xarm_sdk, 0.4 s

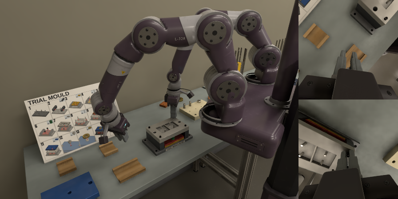R 386 -1 101, 0 1 -100, 44 -90 -1, 8. L 393 335 148, 12 -39 -91, -96 -30 0, 14. Base. Camera -158 729 644, 63 -64 -44, -73 -68 -5
right.set_servo_cartesian([385.8, -0.6, 101.3, -179.6, -0.1, 26.0])
right.set_gripper_position(71)
left.set_servo_cartesian([393.1, 335.4, 147.9, 179.9, -24.3, -72.7])
left.set_gripper_position(130)
base.move(0.0, 0.0, 0.0)

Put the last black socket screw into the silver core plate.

right.set_servo_cartesian([386.5, -1.0, 97.2, -179.7, 0.0, 12.1])
right.set_gripper_position(55)
left.set_servo_cartesian([392.4, 334.9, 148.6, 179.9, -24.3, -72.7])
base.move(0.1, 0.0, 0.0)
